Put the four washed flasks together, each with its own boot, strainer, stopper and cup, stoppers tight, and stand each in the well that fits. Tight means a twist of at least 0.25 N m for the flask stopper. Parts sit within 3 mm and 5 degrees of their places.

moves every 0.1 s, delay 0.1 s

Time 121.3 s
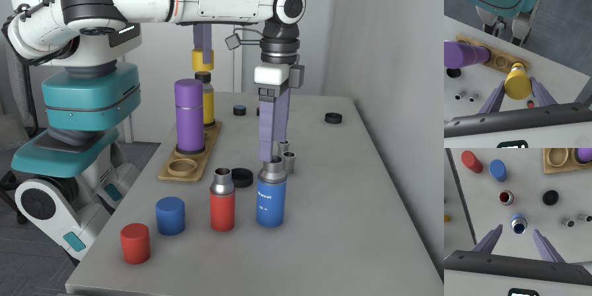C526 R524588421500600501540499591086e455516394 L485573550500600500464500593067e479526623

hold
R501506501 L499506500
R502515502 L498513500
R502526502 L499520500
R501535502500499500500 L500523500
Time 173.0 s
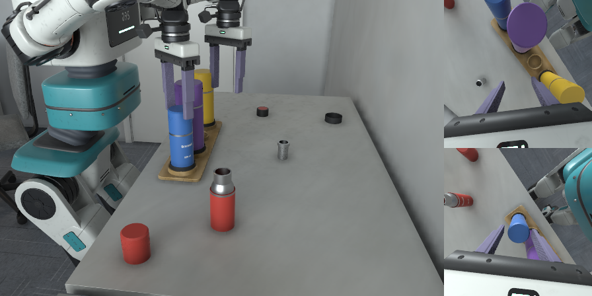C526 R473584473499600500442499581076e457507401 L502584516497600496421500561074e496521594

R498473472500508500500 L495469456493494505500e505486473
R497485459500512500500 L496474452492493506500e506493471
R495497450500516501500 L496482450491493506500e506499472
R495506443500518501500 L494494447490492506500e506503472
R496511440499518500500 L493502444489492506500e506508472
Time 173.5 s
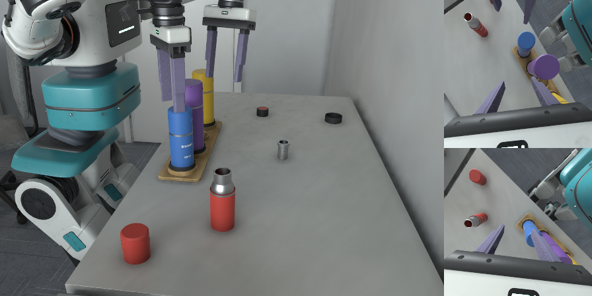C526 R471578451499600502463498593076e437512383 L500572490488597481414499551074e499517578

R496513439499518500500 L494509442488492505500e505511473
R496513439499518500500 L496513441488491505500
R496513439499519500500 L498514441488491504500
R495514439499519501500 L499515441488492504500
R495515443498517501500 L501515441488492504500e500518471
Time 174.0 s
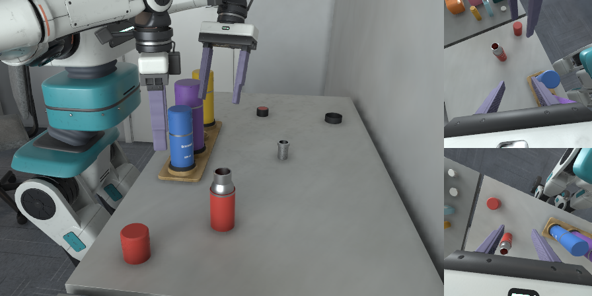C526 R468585418499600502497498600076e409529372 L497578458483590459407500537074e501526561

R497515449498515500500 L502515441488491503500
R498513461499511500500 L503515441488491503500
R499510473499507500500 L504514442487492502500
R501506485498504500500 L504514446488492502500e493520472
R501503494499502500500 L504513452489493501500e492515474
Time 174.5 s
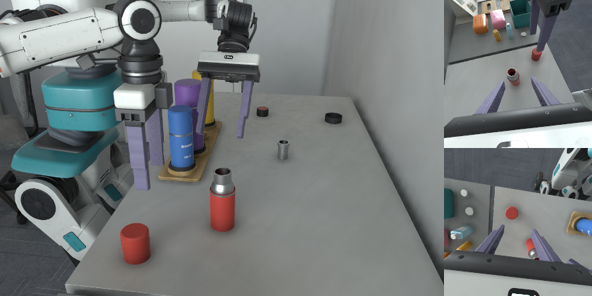C526 R467591399499600501516499599076e399535372 L498586427485578439403499522074e498536543

Re500502500 L503510463491494500500e492513480
L502509475494496500500
L502504487496498500500
L501503495
hold
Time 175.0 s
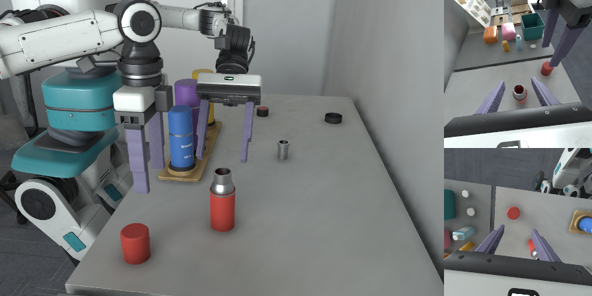C526 R467591399499600501516499599076e399536372 L499590414489571431401500516074e495541536

hold
hold
L501506500500499500500
L501514499
L501524499
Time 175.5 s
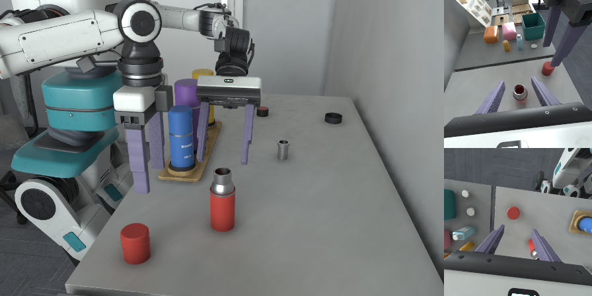C526 R467591399499600501516499599076e399536372 L499592414489571431401500515074e495543536

L501531500
L501537500
L501538500e495520498
L501533500e495516498
L500526500e496512498
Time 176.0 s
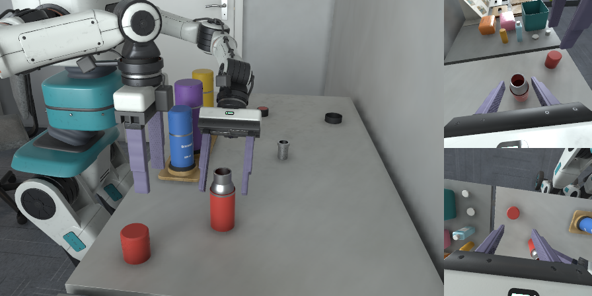C526 R467591399499600501516499599076e399535372 L500611414489571431401500516074e493553535

L499516500
L499506500
L500501500
hold
hold
hold
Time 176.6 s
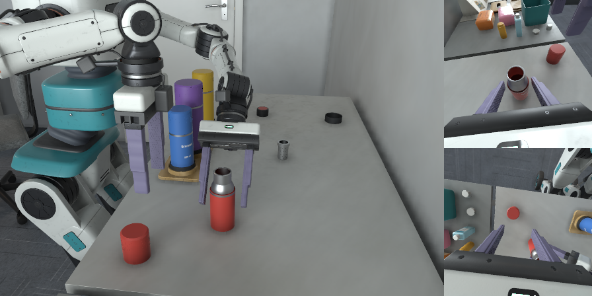C526 R467591399499600501516499599076e399536372 L500615414489571431401500515074e492556534

L500500500500500500460
L500500500500500500460
L500500500500500500460
L500500500500500500460
L500500500500500500490
L500500500500500500490
L501498501500500500490
L501494503
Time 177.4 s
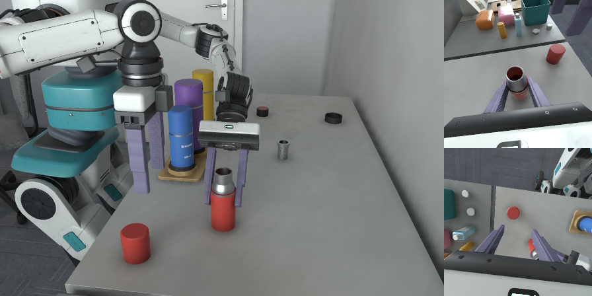C526 R467591399499600501516499599076e399536372 L500615414489571431401500516051e492555535

L505489508500498500500
L510484515500496500500
L518483526500495500500
L524485536500493500500
L529488543500492500500e514486543
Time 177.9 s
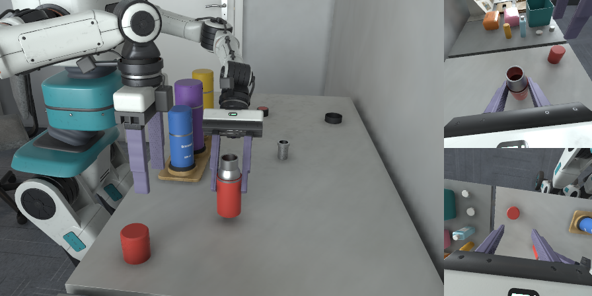C526 R467591399499600501516499599076e399536372 L506609423494571430400501509051e498550547

L531491548500491500500e511488547
L532492550500491500500e507491549
L533492550500490500500e504490546
L534491550500490501500e501491543
L534491550500490501500e498492542
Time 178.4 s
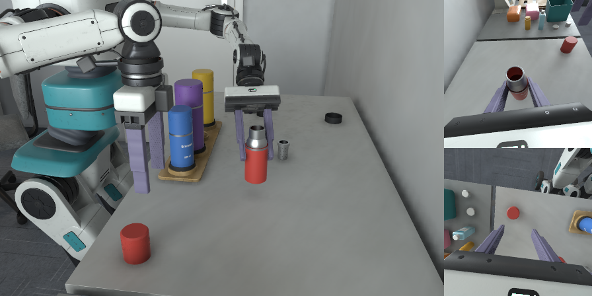C526 R467591399499600501516499599076e399536372 L523603449508571430400501490051e502544572

L533490550500490500500e495492542
L532490549500491500500e493493539
L533490549500491500500e492493535
L534493550501490500500
L534496551501489500500
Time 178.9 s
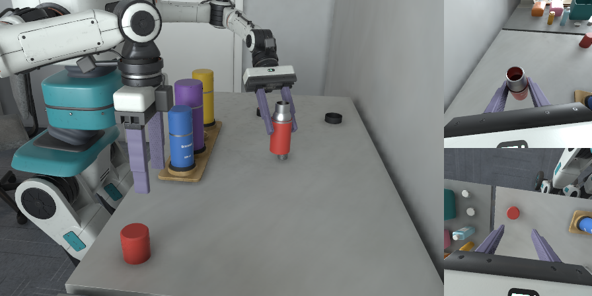C526 R467591399499600501516499599076e399536372 L542598477520571432404501472051e498540593

L535497552500490500500
L535500552500490500500e487500528
L534502551500490500500e489500522
L533503550500490500500e489500520
L533504550500490500500
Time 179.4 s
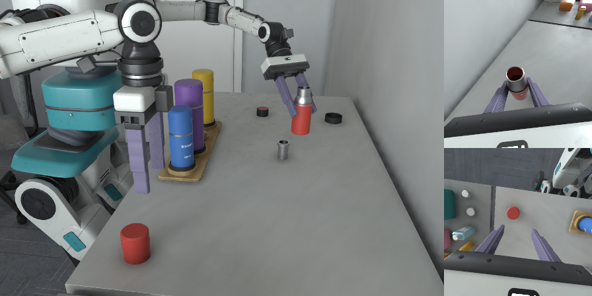C526 R467591399499600501516499599076e399535372 L561598505532571437411500455051e492541607

L533505551500489499500
L533505552500489499500
L533504553500490500500
L533504552500490500500
L534505552501489500500e499502502
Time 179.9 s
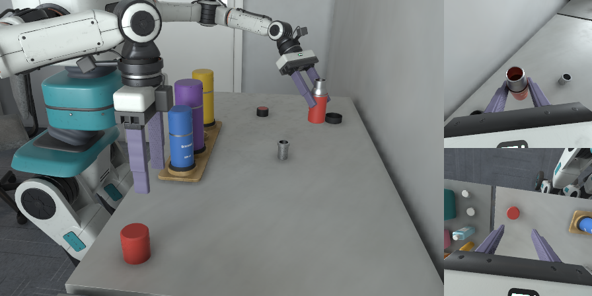C526 R467591399499600501516499599076e399536372 L579601533543571444421500438051e487544614

L533507552501489500500e500502500
L532507549500490499500e501505498
L530509546500491499500e505505494
L525507537500492500500e505505492
L518505527501494500500
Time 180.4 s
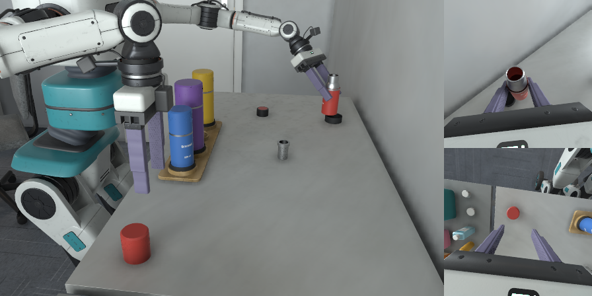C526 R467591399499600501516499599076e399536372 L596605560553571453433500425051e488547612

L511503516501496499500
L506501508
hold
hold
hold
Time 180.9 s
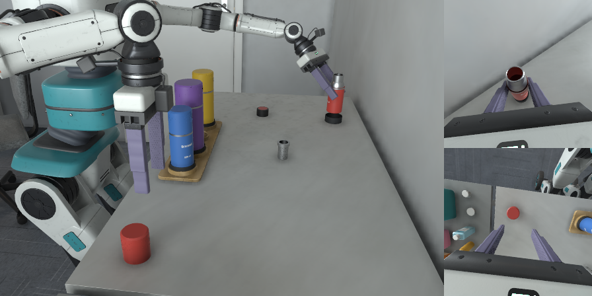C526 R467591399499600501516499599076e399536372 L600606566555571456437501422051e489548610

hold
L500503500
L501507499
L501510498499500501500
L501510499
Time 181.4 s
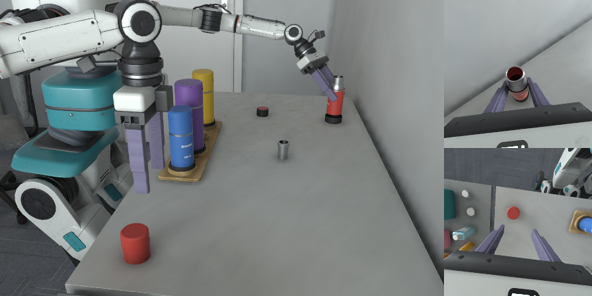C526 R467591399499600501516499599076e399536372 L601609566555571456437500422051e490549609

L500510500
L500510501
L500508500
L500507500
L500505500
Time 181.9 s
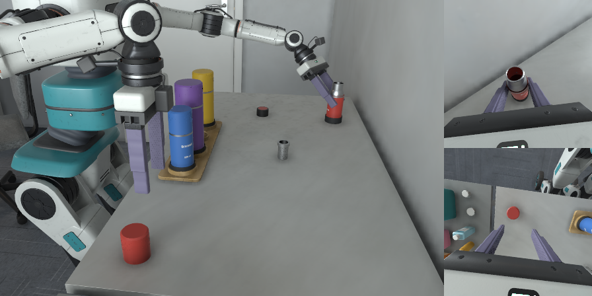C526 R467591399499600501516499599076e399536372 L601614566555571456437500422051e490552607

L500504500
hold
L500504500
hold
hold
L499500499500501500500
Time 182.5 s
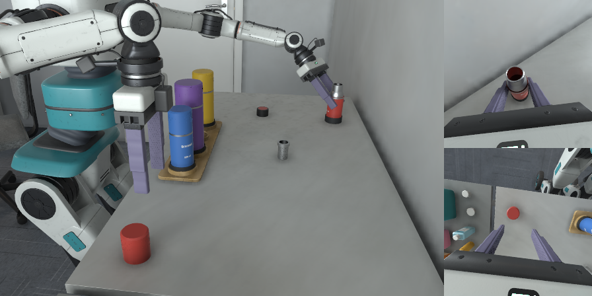C526 R467591399499600501516499599076e399536372 L601614566555571456437500422051e490553607

L496495498500503500500
L488488494500507500500
L479482490500513500500
L465484485500521500500
L453488480500528500500e491497515
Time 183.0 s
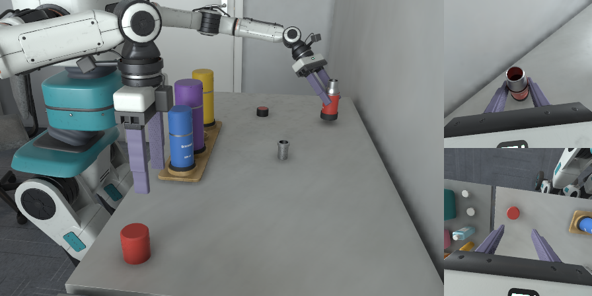C526 R467591399499600501516499599076e399536372 L591609561545571446423500436051e487551612

L445493478499533500500e491498512
L440495477499536500500
L438496477500537500500
L438495477500537500500
L437496478500537501500
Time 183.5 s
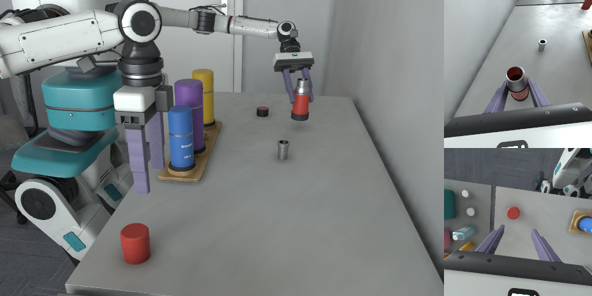C526 R467591399499600501516499599076e399536372 L560606549504571430400501496051e484551616

L437497479500537501500e506498493
L437497481500537501500e507497492
L438497482500537501500e509499489
L440497481499537501500e510501486
L441496481500537501500e512499483
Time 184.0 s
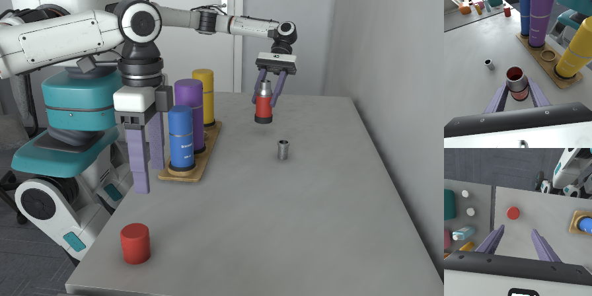C526 R467591399499600501516499599076e399536372 L526604539458571443420501560051e487551612

L442495483500536500500
L445495485500535500500
L448496487500533501500
L451496488500532501500
L455497489500530501500e511500477
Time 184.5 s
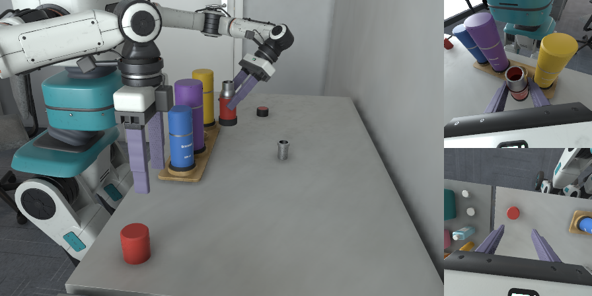C526 R467591399499600501516499599076e399536372 L496602531433571480472500596051e493552602

L460498490500527500500e511499476
L466501491500523500500e509497479
L472505492500519501500e508496480
L481507494500513501500e506497484
L488507497500507500500e503500491
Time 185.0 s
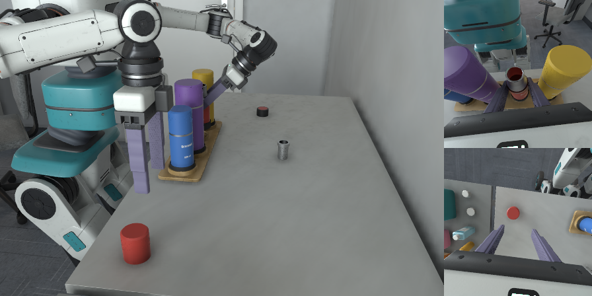C526 R467591399499600501516499599076e399536372 L479604527430571509513500599051e498550590

L494505498499503500500
L498503499
L500501499500500500500
hold
hold
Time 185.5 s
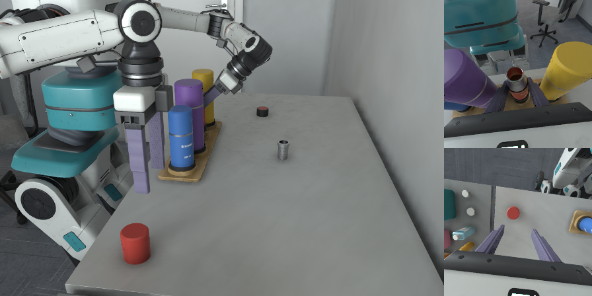C526 R467591399499600501516499599076e399536372 L477605526430571511516500599051e498551589

hold
L501503500
L502507500
L501509500
L501509500
L500508500
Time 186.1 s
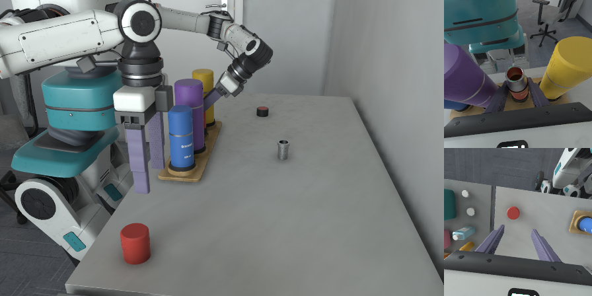C526 R467591399499600501516499599076e399536372 L478608526430571511515500599051e498553589

L500507500
L500505500
L500503500
L500502500
L500502500
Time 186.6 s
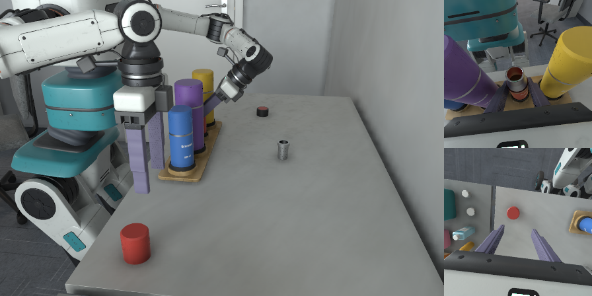C526 R467591399499600501516499599076e399536372 L478612526430571511515500599051e498554589

hold
hold
L500501500500500500517
hold
hold
hold
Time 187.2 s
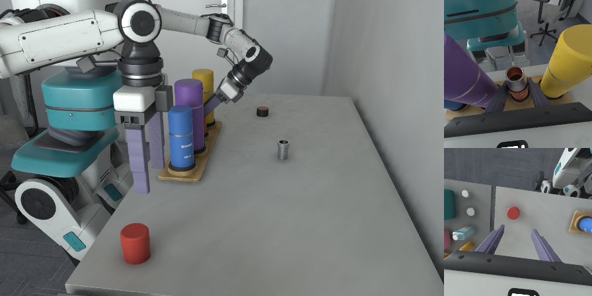C526 R467591399499600501516499599076e399536372 L478612526430571511516500599068e498554589

R500500501 L500499500
R503501504 L499494500
R507502509 L499487500
R514503518 L500476500e502487502
R521504527 L501464500e503480502
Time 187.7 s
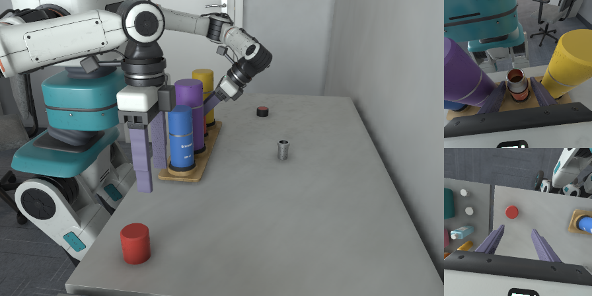C526 R469592402499600501516499599076e403533372 L477608526430571511515500599068e498551589

R528507535e541478504 L502454500e504468501
R532509540 L502448500e503465501
R533508543 L503448500500498500500e501470503
R533507546 L504453500500495499500e498474506
R534507545 L511464503500489496500
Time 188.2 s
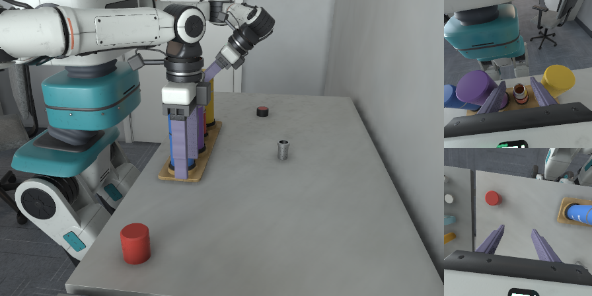C526 R485596422498600501516500599076e430522377 L479582526431572509513500599068e499535591

R534508544 L519476507500481492500
R533508545 L529489511501474489500
R532508545e545494532 L537501515502468487500
R533508544500499499500e542496535 L543509520504466486500
R534510544e540501538 L545515526506466487500
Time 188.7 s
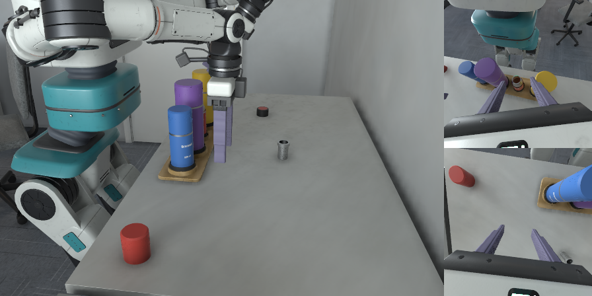C526 R503600447498600500516500599076e457519394 L494575531448584483468500595068e490529610

R535511544e536506539 L544523529507467488500
R535510544e533507542 L541530531508469489500
R535509544 L538534534509471491500
R535509544 L535536536510473492500
R535509543 L534535538511473493500
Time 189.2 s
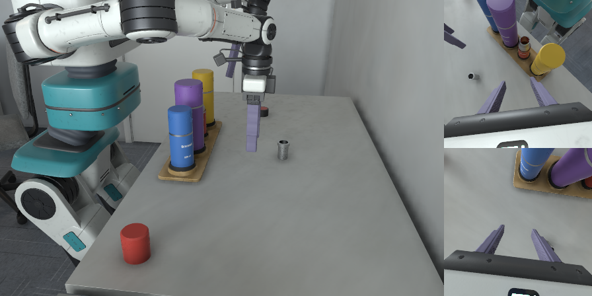C526 R522606471498600500515500599076e475524419 L517590548480595475420500560068e479532623

R535508542 L532534540511473494500
R533508539 L529534542511474495500
R530509536 L525534543511474497500
R523508528 L521532541511475498500
R516507519 L518527537510478498500
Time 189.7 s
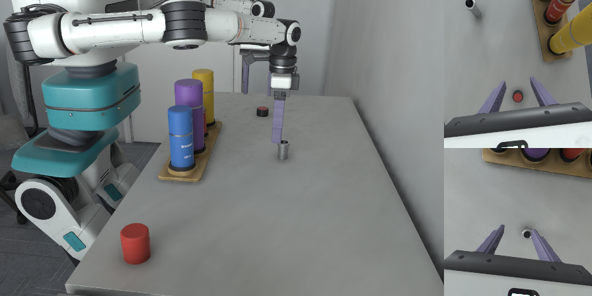C526 R539611492498600500515500599076e482532447 L533609571497599489401499514068e476536626

R510504510 L513520529508483499500
R505501504 L508514520506489500500
L504508511504494500500
R501500500 L501503505
L500501501
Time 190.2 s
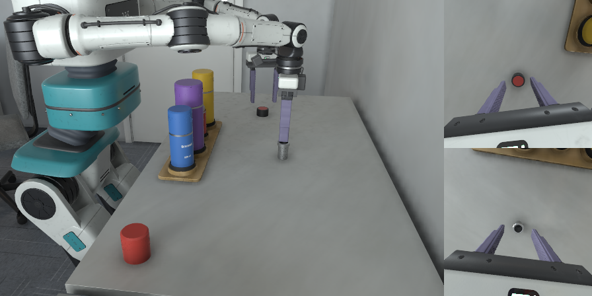C526 R542612496499600501515500599076e482534453 L538617583499600500400499490068e477538626

L500501500500500500500
hold
hold
hold
R500506500500500500481
R501512500
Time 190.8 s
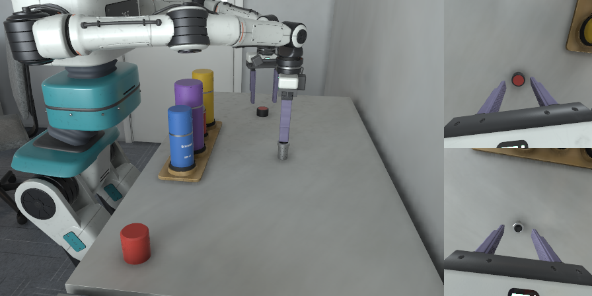C526 R542612496499600501515500599076e482535453 L538618583499600500400499490068e477538626

R501515500501499499500
R501515500
R500511500500500500500
R500505500
R500502500
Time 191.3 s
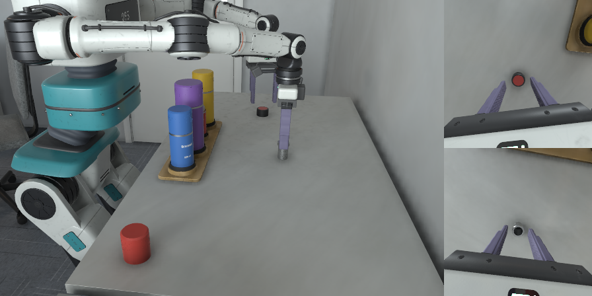C526 R543619496500600501515499599057e482538453 L538618583499600500400499490068e477538626

hold
hold
hold
R500499500500500500460
R500499500500500500460
R500500500500500500460
